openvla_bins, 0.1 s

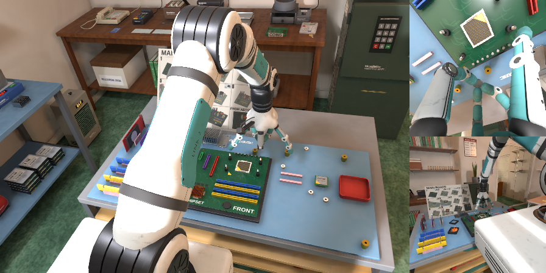R 191 23 1045, 11 75 65, 19 -66 72, 14, tips 0 -16 133, 100 -33 140, 9 11 133, -9 12 133, -94 -30 142. Base. Camera 792, -10 -75 -65

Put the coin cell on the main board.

116 141 114 128 130 130 0 128 128 128 128 128 128 128 128 128 128 128 128 128 128 128 128 128 128
